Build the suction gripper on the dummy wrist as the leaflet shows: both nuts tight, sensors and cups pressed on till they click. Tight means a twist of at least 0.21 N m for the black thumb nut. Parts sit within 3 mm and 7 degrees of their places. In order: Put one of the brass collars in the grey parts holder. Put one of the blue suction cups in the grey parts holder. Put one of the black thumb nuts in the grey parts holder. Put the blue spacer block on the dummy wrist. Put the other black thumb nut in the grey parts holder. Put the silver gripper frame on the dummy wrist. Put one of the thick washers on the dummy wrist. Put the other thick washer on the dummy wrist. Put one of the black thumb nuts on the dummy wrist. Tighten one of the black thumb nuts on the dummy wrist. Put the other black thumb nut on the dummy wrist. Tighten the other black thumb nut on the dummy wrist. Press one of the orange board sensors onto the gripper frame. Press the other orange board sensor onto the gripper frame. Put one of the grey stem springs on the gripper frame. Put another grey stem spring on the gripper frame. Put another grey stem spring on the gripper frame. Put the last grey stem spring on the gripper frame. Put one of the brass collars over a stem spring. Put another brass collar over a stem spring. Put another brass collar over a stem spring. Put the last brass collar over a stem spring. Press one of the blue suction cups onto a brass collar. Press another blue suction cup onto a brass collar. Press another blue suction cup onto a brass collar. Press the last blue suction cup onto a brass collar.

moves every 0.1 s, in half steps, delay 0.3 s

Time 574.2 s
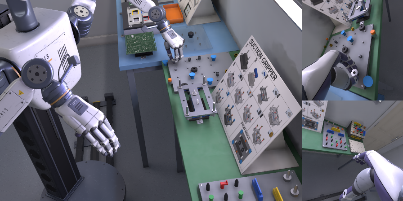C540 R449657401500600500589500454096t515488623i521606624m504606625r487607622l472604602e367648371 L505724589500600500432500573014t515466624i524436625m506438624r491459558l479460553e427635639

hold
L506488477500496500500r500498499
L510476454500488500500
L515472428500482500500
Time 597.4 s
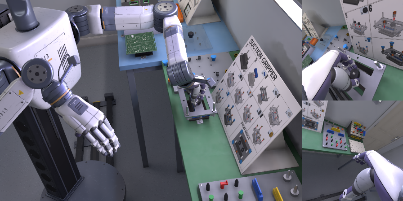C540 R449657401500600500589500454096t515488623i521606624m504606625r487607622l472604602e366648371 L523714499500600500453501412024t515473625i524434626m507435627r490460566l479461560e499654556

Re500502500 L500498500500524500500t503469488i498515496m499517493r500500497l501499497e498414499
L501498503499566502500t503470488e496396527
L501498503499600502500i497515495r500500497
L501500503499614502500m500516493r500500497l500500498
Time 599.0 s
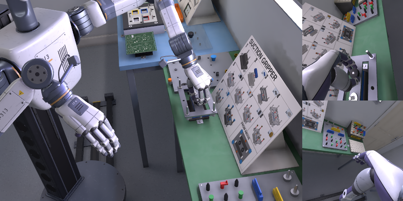C540 R449657401500600500589500454096t515488623i521606624m504606625r487607622l472604602e367648371 L524714499500600501446500584020t517470624i524435625m507435625r490458556l478459551e489639595

L499500502499578502500e511576491
Re503504499 L502500501499584502500e515576471
L502500501501598503500
L500500500501600503500
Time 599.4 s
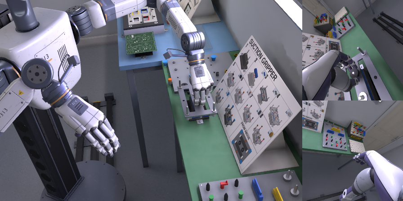C540 R449657401500600500589500454096t515488623i521606624m504606625r487607622l472604602e366648371 L524714499501600500490500599020t516470624i525435625m507435625r490457556l478459551e489645595

L499500502499570502500
hold
Lt494471488i497515495m499514494
L498500503501502498500
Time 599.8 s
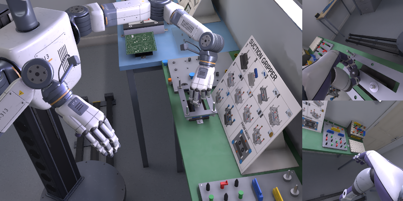C540 R449657401500600500589500454096t515488623i521606624m504606625r487607622l472604602e367648371 L524714499499600500550500586019t520470624i524435625m506436625r490457556l478459551e493656586

Lt493472488m500514494
Lt495473489
L499500502t496487496i500507498m501507498
Lt500501500i500499500m499500500
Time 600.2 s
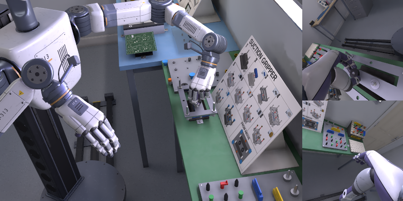C540 R449657401500600500589500454096t515488623i521606624m504606625r487607622l472604602e367648371 L524714499500600499555501583019t520470624i523435625m505437625r490457556l478459551e494657583

Lt500502500i500498500m499498500
Lt499504500i500496500m500496500
Lt498511500i500489500m501489500r500502502l500501501
Lt496511500i500490500m501487499r500501504l500501503
Lt496508500i500495500m501492500r500502507l501503504
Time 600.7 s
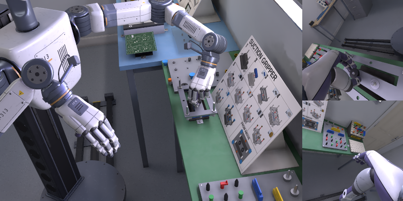C540 R449657401500600500589500454096t515488623i521606624m504606625r487607622l472604602e367648371 L524714499500600499556501583024t521472624i523433625m505434625r490457556l478459551e494657583

Lt497503500m501498500r500501506l501501505
L500500500500472500500r500501503
L500500500500428500500t499500500r500500502l500500502
L499500502500404500500r500500502l500500502e473478568
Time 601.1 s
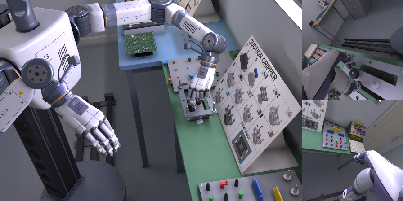C540 R449657401500600500589500454096t515488623i521606624m504606625r487607622l472604602e367648371 L524714499500600500556500583045t517483624i523423625m506423625r490459561l478461554e494657583

L496498502498408499500
L497498501498418499500r500500502l501500502e482464541
L498500499500422500500
L499500497500424500500
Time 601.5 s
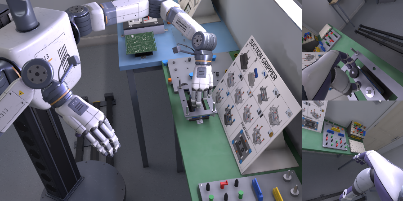C540 R449657401500600500589500454096t515488623i521606624m504606625r487607622l472604602e367648371 L524714499500600500512500599044t516483624i523424625m506423625r490459564l478461558e491655592

Re500498500 L498500499500424500500e493506510
Re500496500 L497500501500420500500e498536503
L500500500498412499500e502558489
L503498499499402497500
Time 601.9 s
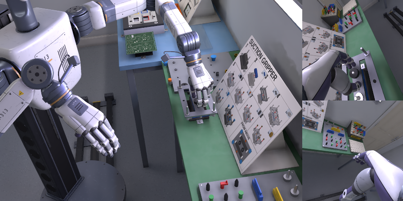C540 R449657401500600500589500454096t515488623i521606624m504606625r487607622l472604602e367648371 L523714499500600500460499592044t516483624i523424625m506424625r490459566l479461559e488649598

L501500498501394498500
L502498497501400498500
L499498497501436498500
hold
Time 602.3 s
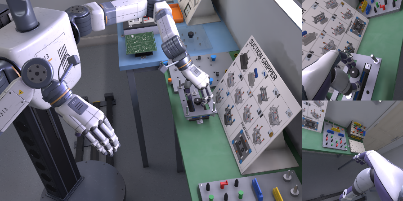C540 R449657401500600500589500454096t515488623i521606624m504606625r487607622l472604602e366648371 L523714499500600500414500552044t516483624i523424625m506424625r490459566l479461559e489657596

L501502503
hold
L500502500
L499500497500500500500
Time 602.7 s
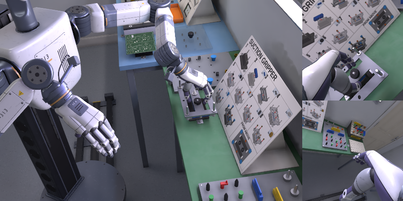C540 R449657401500600500589500454096t515488623i521606624m504606625r487607622l472604602e366648371 L523714499500600500401500517044t516483624i523424625m506424625r490459566l479461559e493660587

hold
L500500500
L500502500t499498500i500502500m500502500
Lt499489500i500512500m500512500
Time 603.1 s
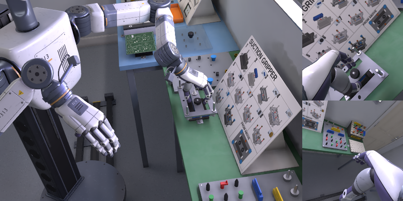C540 R449657401500600500589500454096t515488623i521606624m504606625r487607622l472604602e366648371 L523714499500600500401500517044t516483624i523424625m506424625r490459566l479461559e493660587

Lt500489500
Lt500490500i500512500m500512500
L500500500499500502500t500494501i500501500m500501500
Lt501493498i499505498m500504498r500500499l500500499
Lt502480493i498510496m499510495r500500497l500500498
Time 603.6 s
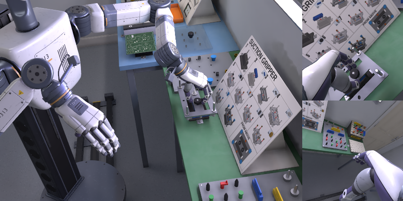C540 R449657401500600500589500454096t515488623i521606624m504606625r487607622l472604602e366648371 L523714499500600500401500517027t515475624i524433625m506433625r490459566l479461559e493660587

Lt503471487i498517494m499516492l500500497
Lt503473489m499515493r500500497
L500498500500530500500t503471488i498518494m500517493r500500497l501499497
L500500500502570501500
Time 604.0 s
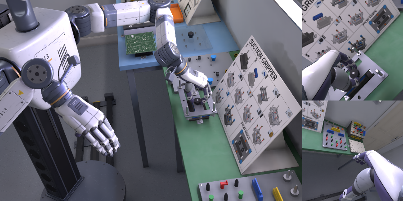C540 R449657401500600500589500454096t515488623i521606624m504606625r487607622l472604602e366648371 L523714499500600499401500517022t515471624i524434625m506434625r490459565l479461558e493660587

L499500502500596500500m500516494r500500497l501499498e474478560
L497500501500600500500t499471488l500500498
L496500499499596502500t495471488r500499497l500500498e484476535
L494500498499588502500t491472489m500512495l500500498
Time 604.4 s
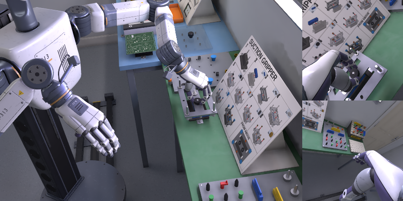C540 R449657401500600500589500454096t515488623i521606624m504606625r487607622l472604602e366648371 L524714499499600500407499536019t518471624i525436625m506436624r490459561l479460555e491660591

L494500498499584502500t489473489m500511495r500499498l500499498
L494500498499586502500
L496500499499586502500t486475490m500510496r499499498l500499499
L494500501499580502500
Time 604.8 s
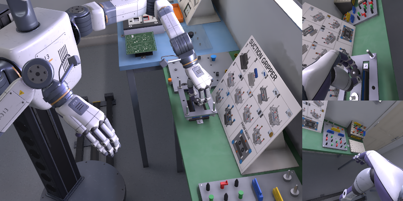C540 R450657401500600500589500454096t515488623i521606624m504606625r487607622l472604602e367648371 L524714499500600501447499585017t526469623i525435625m506439624r490459558l479460552e488655598

L496500502499552502500t483476490i497515495r500499499l500499500
L496500502499524502500t480478490
Lt479479491r500499500
hold
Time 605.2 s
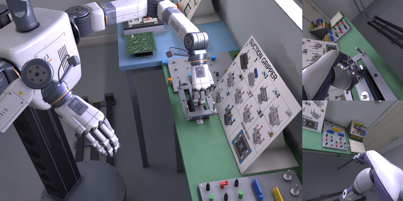C540 R449657401500600500589500454096t515488623i521606624m504606625r487607622l472604602e366648371 L524714499500600500499500600015t528467623i525436625m504439624r490458556l478459551e489657595

L494500501502504501500
L494500501502524501500t486478491i497515495m502509496
L494500501502552501500
L493500500502576501500
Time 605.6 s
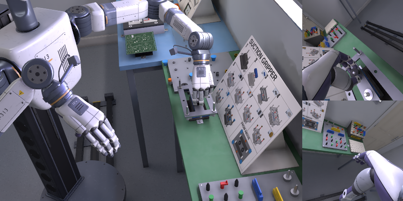C540 R449657401500600500589500454096t515488623i521606624m504606625r487607622l472604602e367648371 L524714499500600499508501600018t521470623i525435625m504439624r490457556l478458551e490658594

L490502500503584502500t492477491i496520494m501510496
L488500504503568502500t511481494i496519495m500509496
L486498510503536502500t514488497
Lt513494500i498514496m500504499
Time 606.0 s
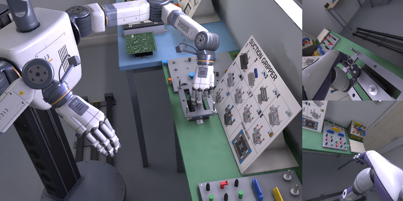C540 R450657401500600500589500454096t515488623i521606624m504606625r487607622l472604602e366648371 L525714498501600499535501594011t506464621i525434626m506442623r490457556l478458551e492660589

Lt512497500i499512496m500502499
Lt512501502i499510497m500500501
Lt508503502i499508497m500499500
Lt510509504i500502499m500493502r500501502l500501501
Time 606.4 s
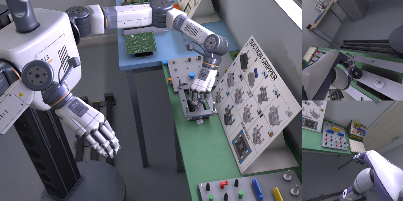C540 R450657400500600500589500454096t515488623i521606624m504606625r487607622l472604602e366648371 L525714497500600499560501580000t504455619i523438626m506447622r490457556l478458551e495662581

Lt510519505i501492500m500486502r500501504l501501503
Lt509525505i500487500m500481502r500502505l501502507
Lt511527505i500486500m500484501r500501504l500501504
Lt514530505i500492500
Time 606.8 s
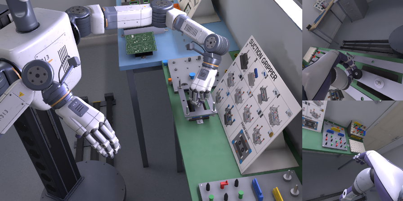C540 R450657400500600500589500454096t515488623i521606624m504606625r487607622l472604602e366648371 L525714497501600499561500579002t503457619i523437626m506444624r490457557l478458551e495662581

Lt511515501r500500502l500500502
Lt503502500r500500502
Lt500496500r500500502
L499500497t498495500r500500502
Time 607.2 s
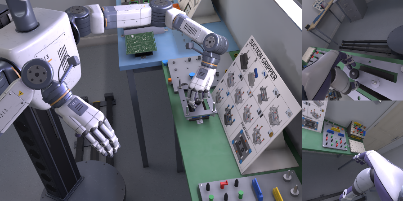C540 R449657401500600500589500454096t515488623i521606624m504606625r487607622l472604602e367648371 L524714499500600500561500579045t513483625i524423626m506424626r490459562l478460556e494662582

L500500500500490500500l501500501
L501500503500454500500
L499500502501418498500r500501501l500501501e477486566
L497500501500402500500
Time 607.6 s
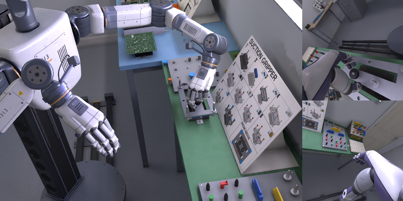C540 R449657401500600500589500454096t515488623i521606624m504606625r487607622l472604602e367648371 L524714499500600500561500579047t516485625i524423626m506423626r490459564l478460558e494662582

L497498501498402499500
L498500499498406499500
L499500497498412499500e485474533
L499500497498416499500e491492516
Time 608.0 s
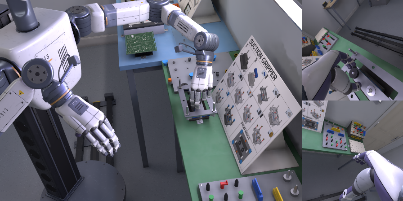C540 R449657401500600500589500454096t515488623i521606624m504606625r487607622l472604602e366648371 L524714499500600501520499598046t515484625i524423626m506423626r490460566l478461560e491660592

L498498499498414499500e494526505
L498500499500412500500e498552492
L500482500498432499500
L499460502500462500500
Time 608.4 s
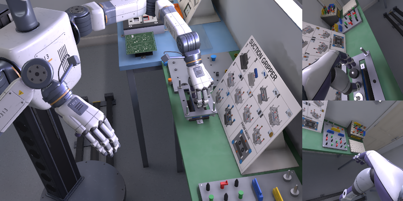C540 R449657401500600500589500454096t515488623i521606624m504606625r487607622l472604602e366648371 L524714499500600501460499592046t515484625i524423626m506423626r490460566l478461560e488656598

L492450512501476498500
L481458521500470500500t500499500
L471476531500462500500
L468494536502460501500i500501500
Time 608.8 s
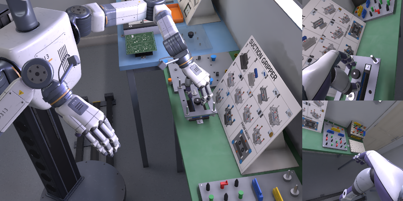C540 R449657401500600500589500454096t515488623i521606624m504606625r487607622l472604602e367648371 L523711499500600499424500565046t515484625i524423626m506423626r490460566l478461560e488662597

L466506540502460501500
L466510540500460500500
L467510541500460500500
L471510543502460501500m500501500
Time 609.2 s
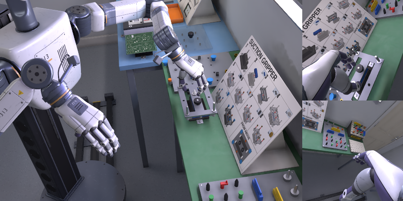C540 R449657401500600500589500454096t515488623i521606624m504606625r487607622l472604602e366648371 L518705505500600500411500545045t515483625i524423626m506423626r490460566l478461560e486660599

L476512546502460501500
L480512547502460501500t500499500
L488512550502460501500
L494512552502460501500
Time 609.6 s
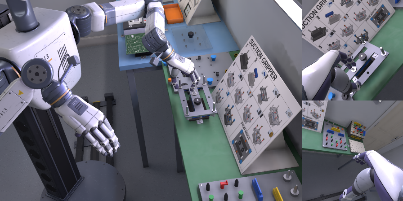C540 R449657401500600500589500454096t515488623i521606624m504606625r487607622l472604602e366648371 L512707513500600499402500519044t515483625i524424626m506423626r490460566l478461560e485661602

L503512553501460498500
L508512552501460498500
L514512551502460501500e493496510
L518512548502460501500e495492511
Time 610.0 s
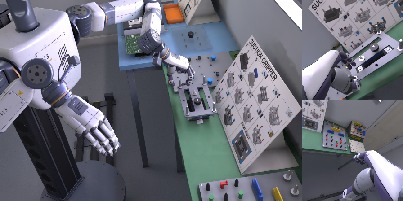C540 R449657401500600500589500454096t515488623i521606624m504606625r487607622l472604602e366648371 L509709523500600500400500491043t515482625i524424626m506424626r490460566l478461560e483662605

L517516546500460500500e494498508
L515524542500460500500
L509536533500468500500
L506542519500478500500
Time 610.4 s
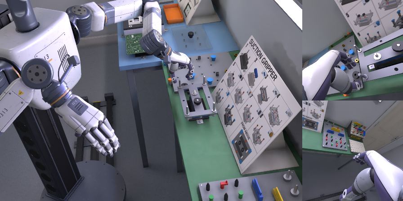C540 R449657401500600500589500454096t515488623i521606624m504606625r487607622l472604602e367648371 L511712533500600500407500464043t515482625i524424626m506424626r490460566l478461560e481662607

L503536507
hold
hold
hold
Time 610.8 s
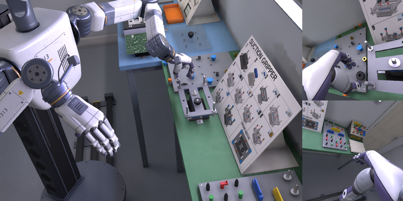C540 R449657401500600500589500454096t515488623i521606624m504606625r487607622l472604602e367648371 L514718540500600499417500444043t515482625i524424626m506424626r490460566l478461560e480664608

L500500500
hold
L500512500502498501500
L497526501
L496534499
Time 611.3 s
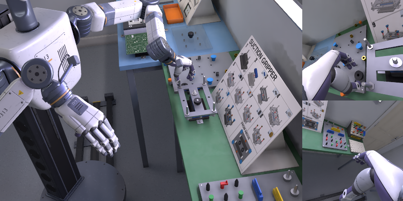C540 R449657401500600500589500454096t515488623i521606624m504606625r487607622l472604602e367648371 L514720540500600500418500443043t515482625i524424626m506424626r490460566l478461560e480665607

L498530499
L500520500
hold
hold
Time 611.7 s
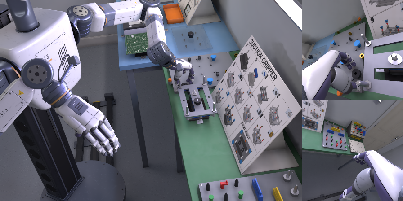C540 R449657401500600500589500454096t515488623i521606624m504606625r487607622l472604602e367648371 L513725540500600500419500442043t515482625i524424626m506424626r490460566l478461560e480666607

Lt500498500i500503500m500503500
Lt500492500i500509500m500508500
Lt500493499i500504499m500504499l501500499
Lt501485497i499508498m500507498r500500497l501500497
Lt501479494i499511497m500510496
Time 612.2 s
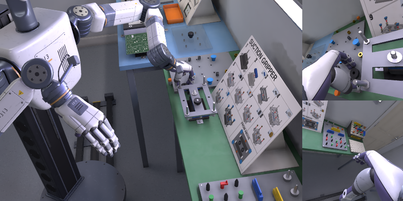C540 R449657401500600500589500454096t515488623i521606624m504606625r487607622l472604602e367648371 L513727540500600500419500442041t515481625i524425626m506426626r490460566l478461560e480667606

Lt501482495m500510497r500500497l501500497
Li499510498r500500497l501499497
L500496500
L500492500t502490498i499507499m500503500r500500497l500500498
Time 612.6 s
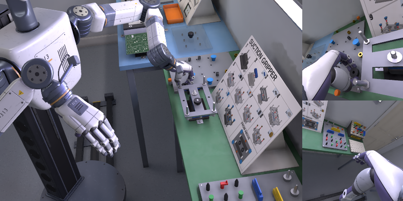C540 R449657401500600500589500454096t515488623i521606624m504606625r487607622l472604602e367648371 L513727540500600500419500442021t515469623i524432625m506434624r490460563l479461557e480667606

L500486500r500500497l500500498
L500480500l500500498
L500482500t502489497i499509498m500506498r500499498l500499498
L500490500t502490497m500505498
